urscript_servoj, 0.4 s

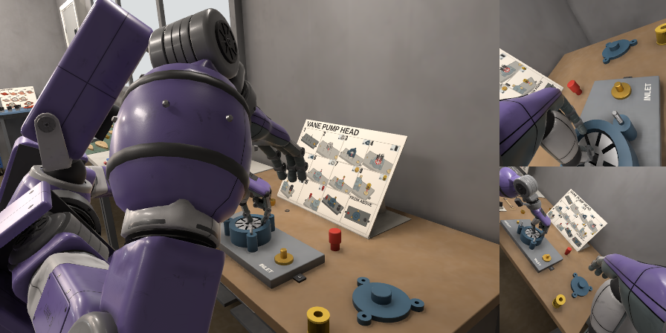R joints 151 86 -61 122 -66 101 -158, 331 -300 324, 0 -1 -100, 91 42 -1, 96, tips 16 -32 111, 21 125 112, 4 125 113, -13 126 109. L joints 94 40 -52 110 64 -81 19, 538 88 84, -1 2 -100, -77 64 2, 11, tips 15 -28 124, 15 -63 125, 7 -45 62, -10 -43 55. Torso joints 355. Base. Camera 104 -717 517, 44 85 -30, 87 -48 -7
servoj([2.6326, 1.4926, -1.0667, 2.1330, -1.1478, 1.7638, -2.7647]) # right
rq_move(0) # right
set_thumb([0.016, -0.032, 0.111]) # right
set_index([0.021, 0.125, 0.112]) # right
set_middle([0.004, 0.125, 0.113]) # right
set_ring([-0.013, 0.126, 0.109]) # right
servoj([1.6450, 0.7046, -0.9060, 1.9263, 1.1088, -1.4078, 0.3243]) # left
rq_move(225) # left
set_thumb([0.015, -0.028, 0.124]) # left
set_index([0.015, -0.063, 0.125]) # left
set_middle([0.007, -0.045, 0.062]) # left
set_ring([-0.010, -0.043, 0.055]) # left
set_torso([0.355])
set_base([0.000, 0.000, 0.0000])

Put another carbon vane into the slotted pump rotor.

set_thumb([0.015, -0.032, 0.111]) # right
set_index([0.021, 0.125, 0.111]) # right
set_middle([0.004, 0.126, 0.113]) # right
servoj([1.6481, 0.7067, -0.9031, 1.9291, 1.1131, -1.4116, 0.3252]) # left
rq_move(205) # left
set_thumb([0.015, -0.025, 0.124]) # left
set_index([0.015, -0.073, 0.125]) # left
set_middle([0.006, -0.043, 0.072]) # left
set_ring([-0.010, -0.040, 0.064]) # left
